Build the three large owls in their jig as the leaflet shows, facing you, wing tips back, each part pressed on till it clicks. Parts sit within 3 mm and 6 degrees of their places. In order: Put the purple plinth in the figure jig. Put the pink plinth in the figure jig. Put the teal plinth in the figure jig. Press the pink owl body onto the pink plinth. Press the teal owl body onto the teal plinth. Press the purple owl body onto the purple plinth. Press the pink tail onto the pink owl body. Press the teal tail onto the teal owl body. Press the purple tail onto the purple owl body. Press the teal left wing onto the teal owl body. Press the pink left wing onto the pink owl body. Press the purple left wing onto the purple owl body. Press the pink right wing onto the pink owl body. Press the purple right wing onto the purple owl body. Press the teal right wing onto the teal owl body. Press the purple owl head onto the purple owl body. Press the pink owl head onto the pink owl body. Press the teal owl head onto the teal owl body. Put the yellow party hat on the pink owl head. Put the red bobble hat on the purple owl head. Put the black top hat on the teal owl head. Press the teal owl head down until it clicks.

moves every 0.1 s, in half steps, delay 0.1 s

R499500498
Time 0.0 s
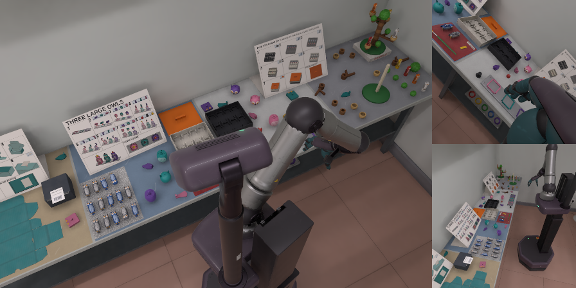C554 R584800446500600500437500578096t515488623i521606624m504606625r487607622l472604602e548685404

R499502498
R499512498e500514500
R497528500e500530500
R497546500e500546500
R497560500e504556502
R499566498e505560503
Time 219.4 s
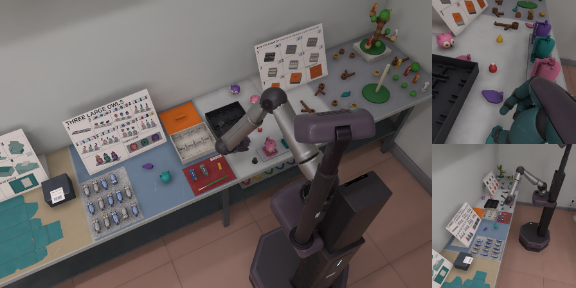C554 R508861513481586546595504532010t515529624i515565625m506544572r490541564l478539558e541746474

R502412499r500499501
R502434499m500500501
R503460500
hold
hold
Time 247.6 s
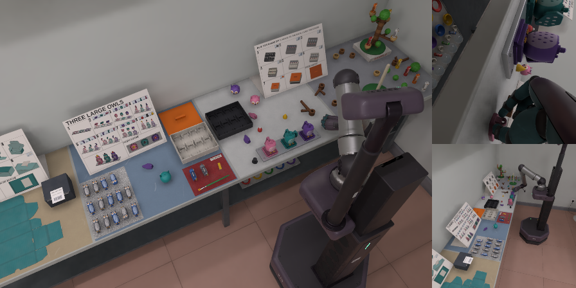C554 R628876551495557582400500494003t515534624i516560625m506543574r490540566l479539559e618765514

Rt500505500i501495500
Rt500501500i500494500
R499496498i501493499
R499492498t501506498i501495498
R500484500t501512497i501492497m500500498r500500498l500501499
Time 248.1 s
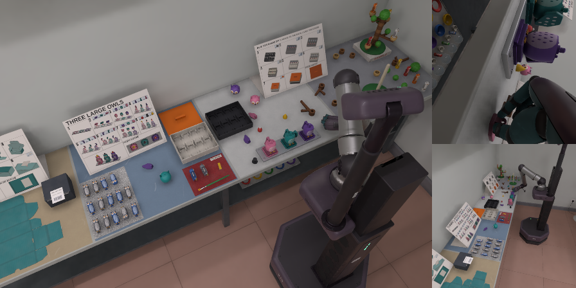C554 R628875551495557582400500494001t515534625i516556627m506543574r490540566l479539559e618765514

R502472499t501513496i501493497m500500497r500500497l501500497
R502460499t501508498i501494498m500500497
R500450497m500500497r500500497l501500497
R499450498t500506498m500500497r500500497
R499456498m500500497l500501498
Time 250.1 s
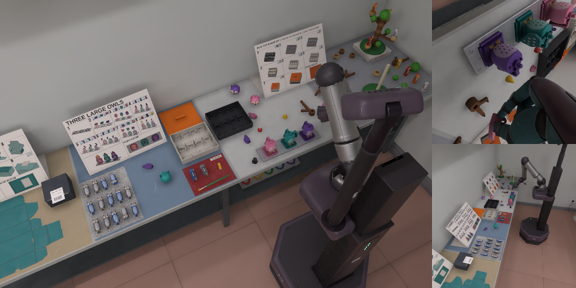C554 R617847545510550586417552480000t515537625i516557626m507544568r491541560l479540554e588732487

R432482462495492417500m500500499
R430486461492496419500t501508498i501492497r499501499
R435490463490500426500m500500498l500500499
R441492468489502435500r500501498
R443492474488504440500e552466495
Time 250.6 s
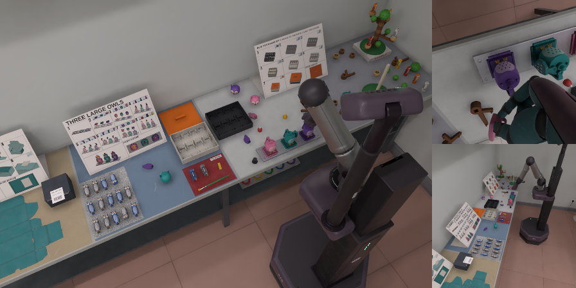C554 R604844538531541586459587473000t515536625i516557626m507544567r490541560l479541554e570725460

R435490473481504441500e550478521
R422492463470506440500e519502533
R410496451456508441500
R406498447444510445500
R408500448434508455500
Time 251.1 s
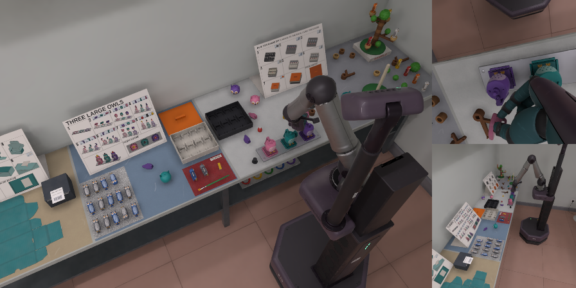C554 R588842530552536578500590457000t515537625i516557625m507544566r490542558l478540553e575723464

R409500450426506464500
R413500454422502475500
R418502458419496482500
R425504463419492491500
R429508465419486498500
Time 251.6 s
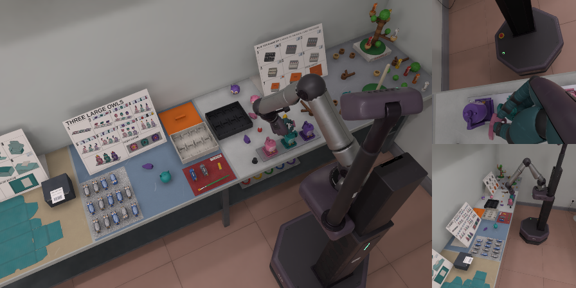C554 R572842521562555556517560422000t515537625i516557625m507544566r490542558l478540553e571732474

R433512467421482504500
R437518469424478507500
R445532472431476509500
R454544478443478509500
R473554486463484509500
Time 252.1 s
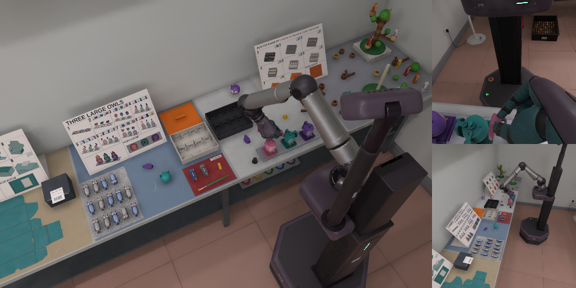C554 R557846513556578527529512405000t515537625i516557625m507544566r490542558l478540553e568744486

R487554493t502507498i501494499
R498538497t502506498i501495499r499500501
Rm500500501l500500501
R502506499500500500500t501506498r500500502
Rm500500502
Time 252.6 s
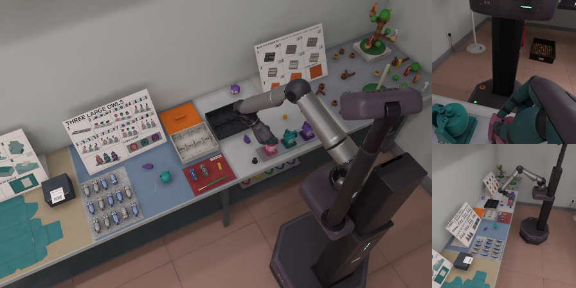C554 R553855510552584517535498406000t516537625i516557626m507544566r490542559l478540553e566754491

hold
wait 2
R504498499
R506498501
hold
hold
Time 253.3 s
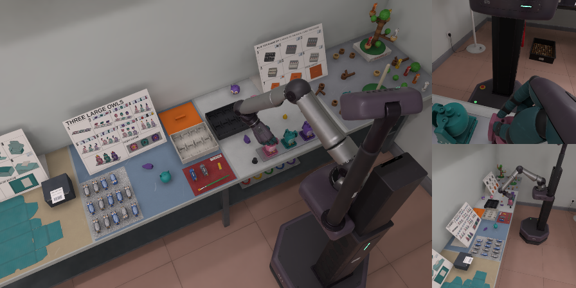C554 R553856511552584517535498406000t516537624i516557626m507544568r490542560l478540554e566754491

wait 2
R501502502497496500500
R500506503494494502500t500506499i501493498
R500508503494494502500
R503508500t500507498m500500499r500500499
R503508498
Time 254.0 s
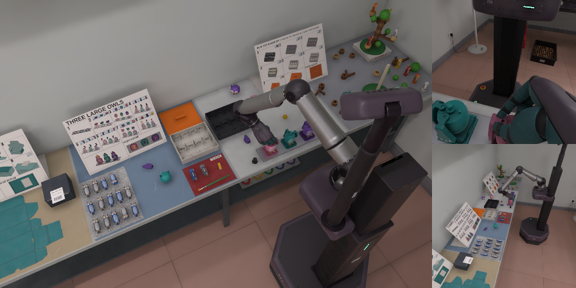C554 R553856511551584517537496407000t515536625i516557626m507544568r490542560l478540554e566755492

R503506498
R503504498
hold
R503502498
Rt500508498i501492497
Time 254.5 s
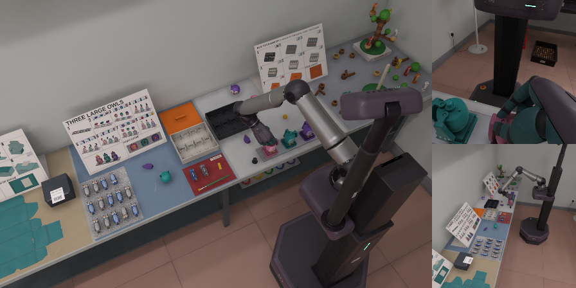C554 R553858511551585517538495408000t515537625i516557626m507544567r490542559l478540554e565756492

Rt500509497i501491497m500500499r500500499l501500499
Rt500510497i501490497m500501498r500501498l500501498
Rt501511496i502489496m500500497
Rt500513496i502488496m500500497r499501498l500501498
Rt500506498i501494498m500500499r500500499l501500500
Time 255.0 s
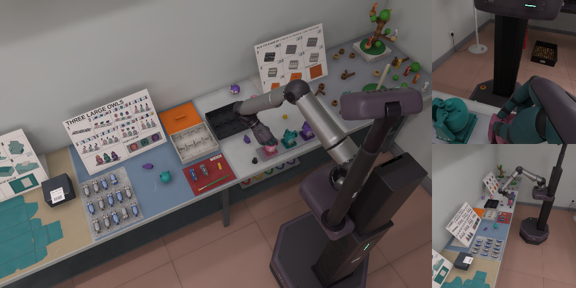C554 R553858511551585517538495408000t515537625i516556626m507544565r490543558l478541552e565756492

R504500499t499500500i499500500m500500502r500499501l500499501
R504498499504500499500t500498500i500502500m500500502
R504496499510502497500t500496500i500504500
R506496501513502494500t500494500i499506499m500500502r500500502l501500502
Rt500494500i499506499r500500503l500500503
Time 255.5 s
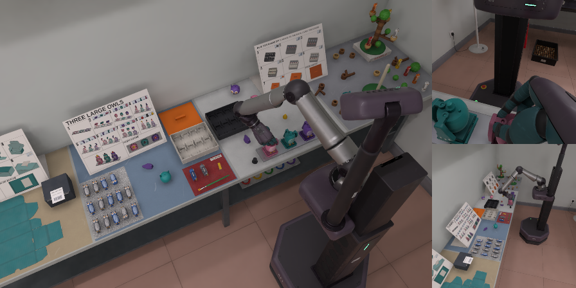C554 R554857511552583519537498407003t515534625i516559626m507544566r490542558l478541553e565755491

Rt500497500i500503500m500500502r500500504l500500503
Rt500501500m500500502l500500503
Ri500499500r500500502
Rm499500502r500500502l500500502
Rt500506500i500494500m499499506r500498503l501499503
